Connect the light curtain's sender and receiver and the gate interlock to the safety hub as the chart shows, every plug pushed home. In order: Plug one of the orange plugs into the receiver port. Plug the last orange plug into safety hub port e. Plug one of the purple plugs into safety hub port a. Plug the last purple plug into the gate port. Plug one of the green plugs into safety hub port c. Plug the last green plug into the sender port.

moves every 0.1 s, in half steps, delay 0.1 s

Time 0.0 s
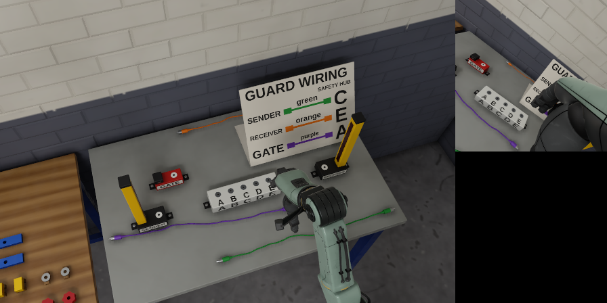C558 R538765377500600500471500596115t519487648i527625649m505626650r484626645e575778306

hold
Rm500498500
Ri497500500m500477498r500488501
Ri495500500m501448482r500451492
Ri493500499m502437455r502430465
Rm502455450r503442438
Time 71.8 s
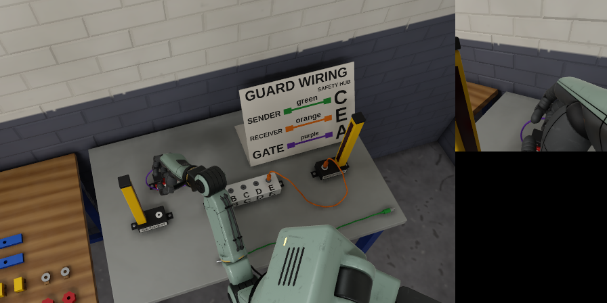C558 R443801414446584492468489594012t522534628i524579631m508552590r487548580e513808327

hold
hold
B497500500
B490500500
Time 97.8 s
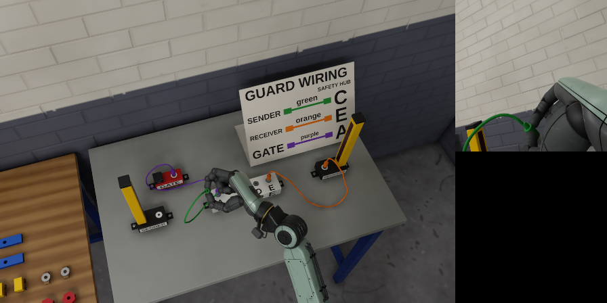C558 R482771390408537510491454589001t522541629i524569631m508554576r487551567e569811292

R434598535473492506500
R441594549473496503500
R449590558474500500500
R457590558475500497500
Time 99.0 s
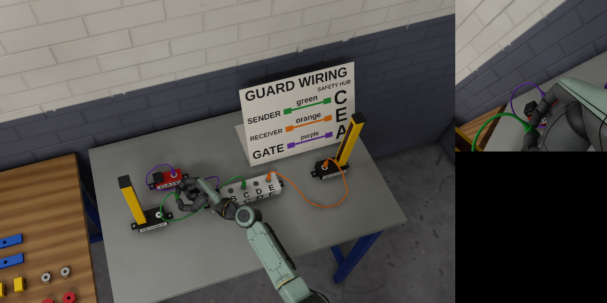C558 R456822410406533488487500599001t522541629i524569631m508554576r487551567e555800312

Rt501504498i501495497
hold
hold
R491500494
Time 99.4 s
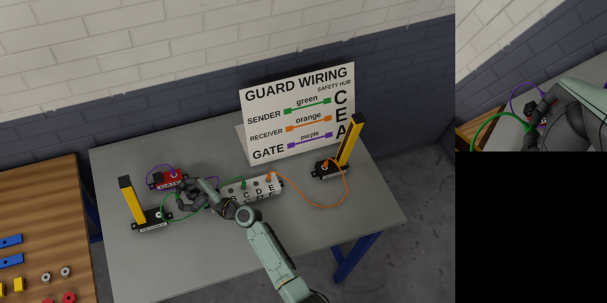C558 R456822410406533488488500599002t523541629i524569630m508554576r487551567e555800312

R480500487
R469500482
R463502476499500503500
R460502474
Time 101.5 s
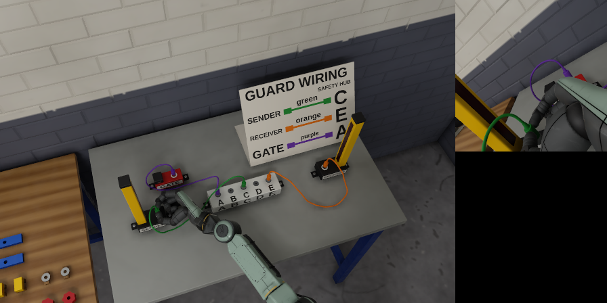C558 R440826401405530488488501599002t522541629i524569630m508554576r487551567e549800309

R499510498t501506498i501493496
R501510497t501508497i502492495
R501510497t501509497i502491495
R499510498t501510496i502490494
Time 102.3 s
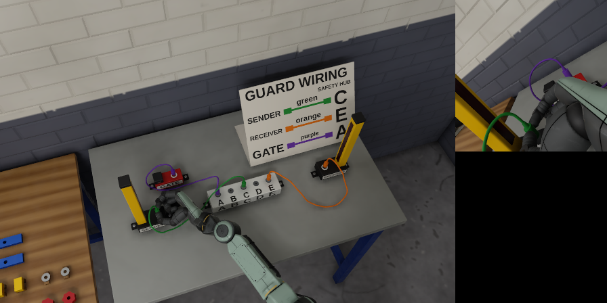C558 R439826401405530488488501599001t523541629i524569630m508554576r487551567e548799309

hold
R502508496499500498500
R502510496500500496500t501517492i503484490
R501512497500500496500t502518491i504483489
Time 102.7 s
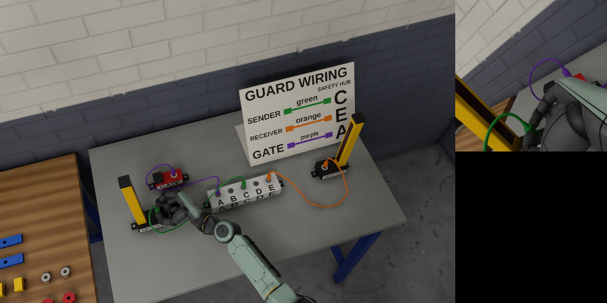C558 R440827401406531488488501599001t523541629i524569631m508554576r487551567e548800309

R501514497500500496500
R502516499500500496500i502482488
R502520496498500494500
R501522494
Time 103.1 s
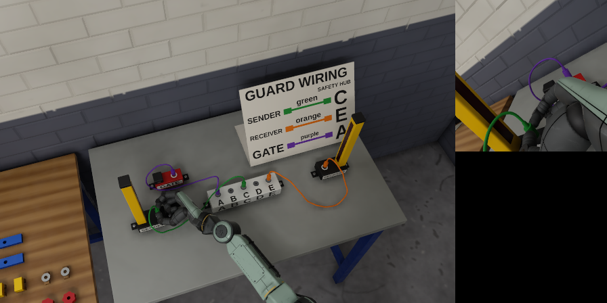C558 R440827401406533488488501599001t524541629i525569631m508554576r487551567e548799309

R501524494500498496500
R503528493
R503530493
hold
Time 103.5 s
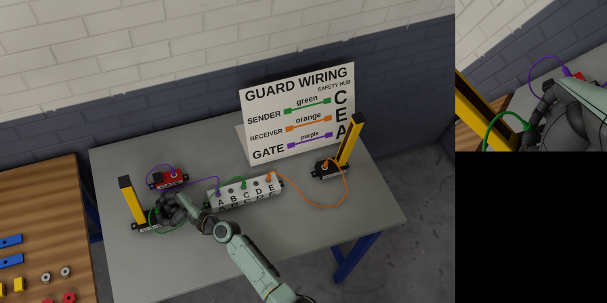C558 R440829401407535488487500599001t525542628i525569631m508554576r487551567e548799309

hold
hold
R501516497
R501510497
R500502500
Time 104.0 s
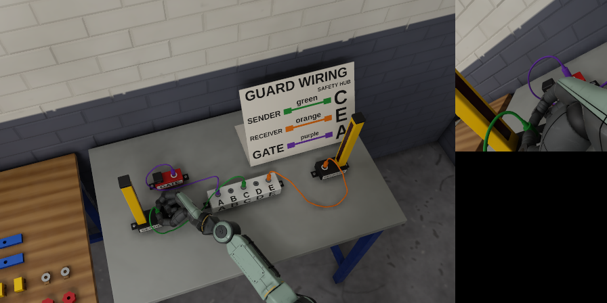C558 R440829401407535488487500599001t525542628i525569631m508554576r487551567e548799309

R498498501
R500496500
R500496500
R500500500t499515493i503483489
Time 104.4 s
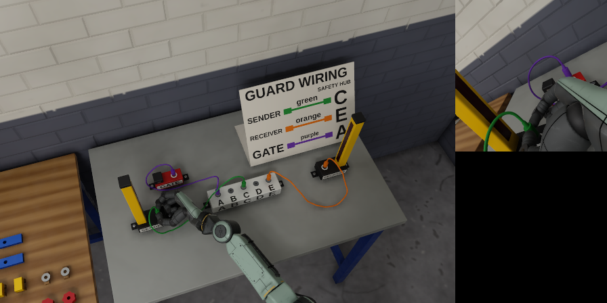C558 R440828401407536488487501599001t524542629i525569631m508554576r487551567e548799309

R500506500t499510495i502488493
Rt500504499i500496498
R501504502t500499500i499500500
R508502502i500501500
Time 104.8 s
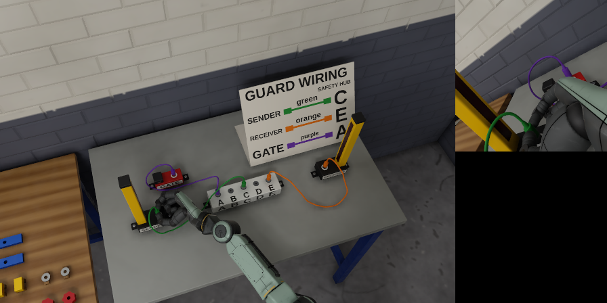C558 R439828401407535488487501599001t524541629i524569631m508554576r487551567e548799309

R515498502t500499500i500501500
R528490503i500502500
R537482505t500497500i500505500m500499504r500499503
R539476506t499494500i499507500m500499507r500497507
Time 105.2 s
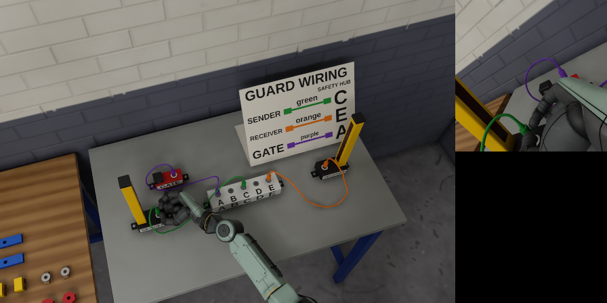C558 R443828401407536488487501599003t524540629i524570631m508554576r487551567e550801308

R534474505t499496500m500500507r500497508
R518482503m500500507r500499507
Rt499500500m500500507r500500505
Rm500499505
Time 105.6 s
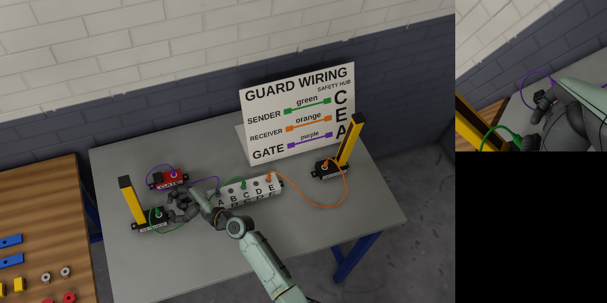C558 R450823402407536488488501599011t523535629i523577631m508553584r487548576e554803306

Rm500500503r500500502
R501498497
R506488484504500502500
R513478468505500504500
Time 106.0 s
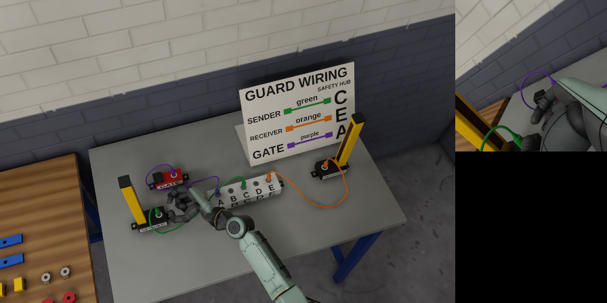C558 R450823402407536488487501599011t522535629i523577631m508553589r487549579e554803306

R522464456509500506500
R533452451510500508500t500499500i500502500
R545436452513500509500t500497500i500503500
R558422456514502510500t500499500i500501500
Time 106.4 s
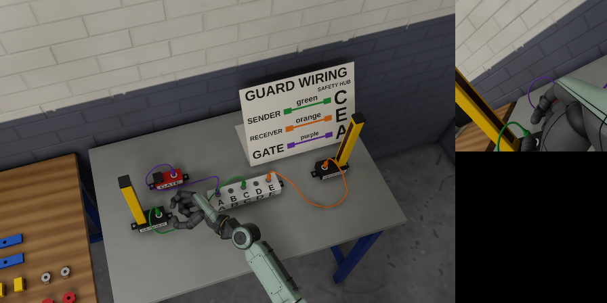C558 R455815393406533490488495599011t522535629i523578631m508553589r487549579e560808297

R567414460515504512500t500496500i499503500
R570410465516506511500t500499500i500501500
R574406472516508511500t500495500i499504499
R575406476514508510500t500499500i500501499
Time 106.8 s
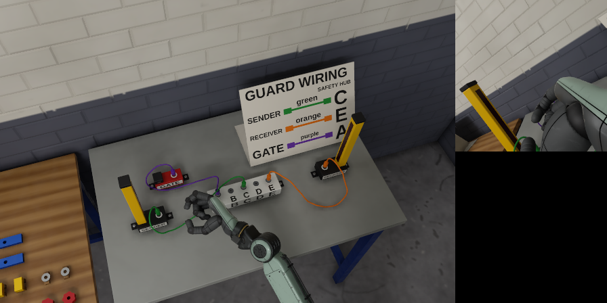C558 R469796384404527498493482598016t522532629i523581631m508553589r487549579e569812284

R570412479514508510500t500496500i499504500
R563420484514508508500t500499500i500502500
R554432485512508507500t500495500i500505500
R546442487509508506500t500499500i500501500
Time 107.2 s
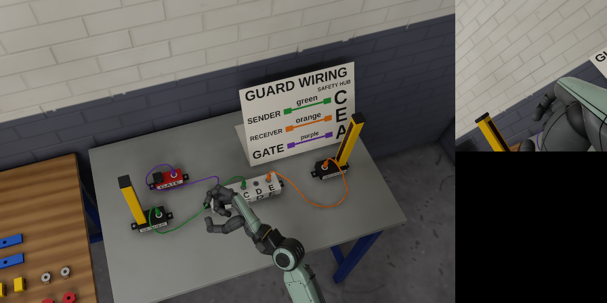C558 R485777379403522508501471596021t522528629i522584631m508553589r487549579e574814277

R535456492508506505500t500496500i500504500
R525468494507504503500t499494504i499506504
R512482497t495491510i497509509
R504494500501500502500t497493509
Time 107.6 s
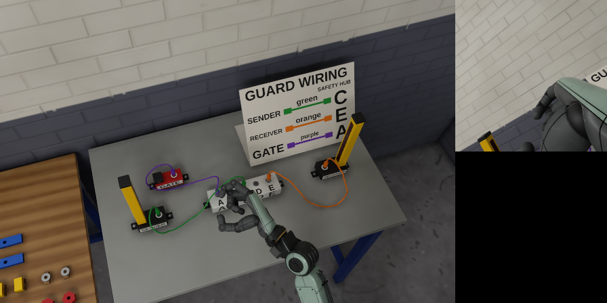C558 R493766377403518514507466594028t522524630i522589632m508553589r487549579e576814274

R500500500t496497505
Rt501499501i500500501
hold
hold
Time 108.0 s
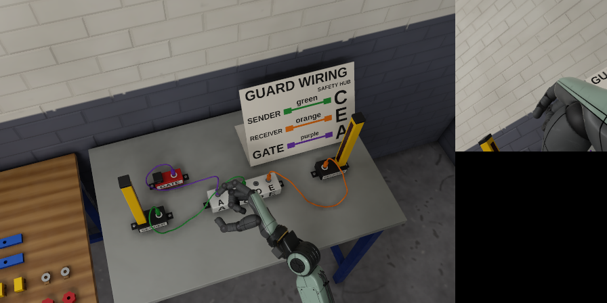C558 R493765377402517514507465594038t518517639i520596639m508553589r487549579e576814274

hold
hold
hold
hold
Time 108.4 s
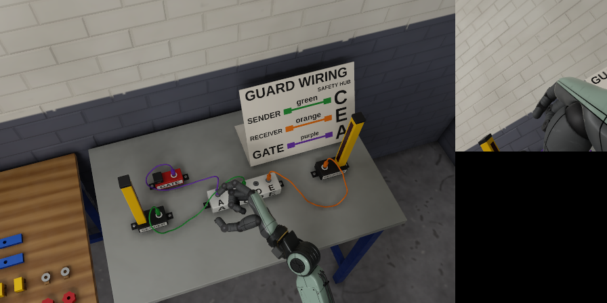C558 R493765377402517514507465594038t520517639i520596640m508553589r487549579e576814274

hold
hold
hold
hold
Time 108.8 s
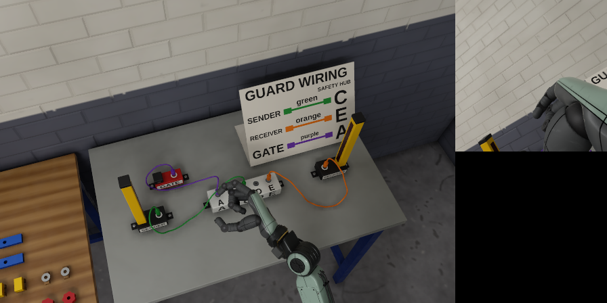C558 R493765377402517514507465594038t520517639i520596640m508553589r487549579e576814274

done
